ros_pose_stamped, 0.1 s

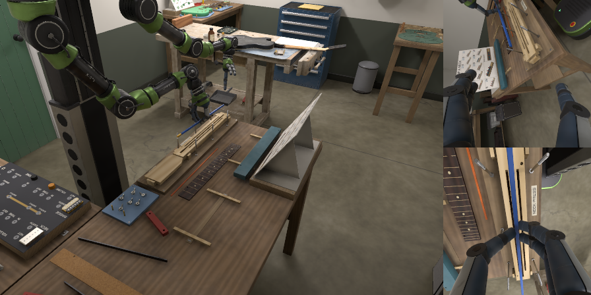R 320 295 1006, -8 0 -100, -100 0 8, 1, tips 0 -9 145, 12 8 146, -12 8 146. L 262 715 1048, 47 -71 -52, -47 30 -83, 126, tips 0 75 145, 12 -74 147, -12 -74 147. Base. Camera 1050 -846 1787, -38 73 -57, 88 48 2
right_pose: {position: {x: 0.3201, y: 0.2952, z: 1.0064}, orientation: {x: 0.706, y: -0.707, z: -0.029, w: 0.030}}
right_gripper: {position: 0.0006}
right_thumb: {thumb_x: 0.0000, thumb_y: -0.0094, thumb_z: 0.1446}
right_index: {index_x: 0.0115, index_y: 0.0085, index_z: 0.1463}
right_middle: {middle_x: -0.0115, middle_y: 0.0082, middle_z: 0.1462}
left_pose: {position: {x: 0.2617, y: 0.7151, z: 1.0484}, orientation: {x: -0.345, y: 0.801, z: -0.481, w: 0.084}}
left_gripper: {position: 0.1261}
left_thumb: {thumb_x: 0.0000, thumb_y: 0.0752, thumb_z: 0.1454}
left_index: {index_x: 0.0115, index_y: -0.0741, index_z: 0.1465}
left_middle: {middle_x: -0.0115, middle_y: -0.0741, middle_z: 0.1465}
base: {forward: 0.0000, left: 0.0000, turn_left: 0.000}

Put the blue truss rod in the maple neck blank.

right_pose: {position: {x: 0.3162, y: 0.3158, z: 0.9692}, orientation: {x: 0.706, y: -0.707, z: -0.032, w: 0.027}}
right_gripper: {position: 0.0000}
right_thumb: {thumb_x: 0.0000, thumb_y: 0.0036, thumb_z: 0.1385}
right_index: {index_x: 0.0115, index_y: -0.0022, index_z: 0.1417}
right_middle: {middle_x: -0.0115, middle_y: -0.0033, middle_z: 0.1407}
left_pose: {position: {x: 0.2617, y: 0.7153, z: 1.0483}, orientation: {x: -0.345, y: 0.801, z: -0.482, w: 0.084}}
base: {forward: 0.0001, left: -0.0001, turn_left: 0.000}
